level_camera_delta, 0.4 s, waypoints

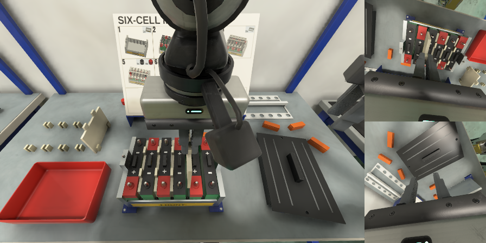R 320 216 202, 0 100 0, -44 0 -90, 36. L 13 213 132, 0 100 0, -100 0 -1, 5. Base. Head 0 49. Camera 432, 0 75 66, 100 0 0

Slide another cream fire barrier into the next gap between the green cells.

R500500500 L499558502500500500495 B500500500
